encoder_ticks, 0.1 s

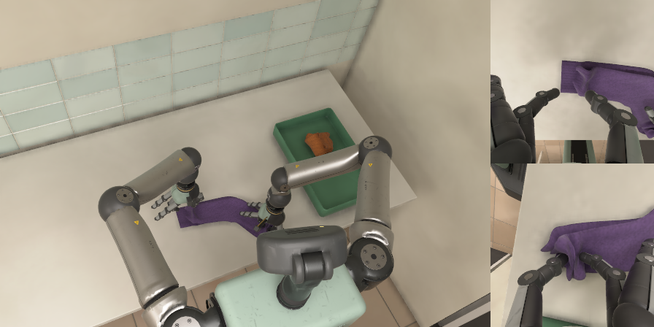R joints 93 40 -123 117 -61 -11 133, 417 -198 820, 0 0 -100, 87 50 0, 16, tips 0 -15 145, 23 102 130, 0 18 146, -23 102 129. L joints 95 13 -114 82 -68 8 -114, 563 63 882, 0 0 -100, -6 -100 0, 40, tips 0 30 145, 23 -102 129, 0 -28 146, -23 -103 129. Torso joints 758. Base. Camera -151 322 2364, 46 -30 -84, -39 -92 11
3104,2500,651,3376,1357,1918,3565,16,0,-15,145,23,102,130,0,18,146,-23,102,129,3134,2197,750,2983,1274,2138,756,40,0,30,145,23,-102,129,0,-28,146,-23,-103,129,758,0,0,2048

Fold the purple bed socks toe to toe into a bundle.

3101,2499,650,3373,1358,1918,3563,7,0,-10,145,23,102,130,0,14,146,-23,102,129,3134,2197,750,2982,1274,2139,755,40,0,30,145,23,-102,130,0,-28,147,-23,-102,129,758,0,0,2048
